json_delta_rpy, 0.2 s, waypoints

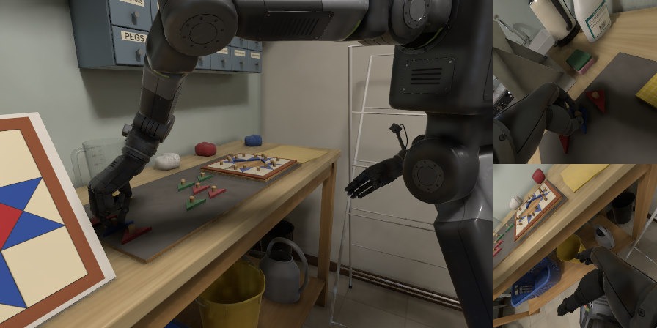R 254 -8 -9, -21 87 -45, 91 0 -42, 96, tips 15 -12 123, 21 106 124, 4 106 125, -13 107 122, -28 104 102. L 248 694 33, 0 0 -100, 33 -94 0, 5, tips 15 -33 124, 16 -62 125, 6 -44 74, -10 -40 66, -22 -39 60. Base. Camera -390 665 305, 88 -39 -26, -41 -91 -1

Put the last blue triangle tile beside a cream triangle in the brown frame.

{"right": {"position": {"x": 0.1, "y": -0.2, "z": 0.0}}, "left": {"position": {"x": -0.1, "y": 0.0, "z": 0.1}, "grip": 0.00, "thumb": {"thumb_x": 0.0, "thumb_y": -3.3, "thumb_z": 0.0}, "index": {"index_x": 0.0, "index_y": 3.9, "index_z": 0.0}, "middle": {"middle_x": -0.1, "middle_y": 0.0, "middle_z": 0.1}, "little": {"little_x": 0.4, "little_y": -0.7, "little_z": -0.3}}, "base": {"forward": 0.0, "left": -0.1, "turn_left": 0.0}}
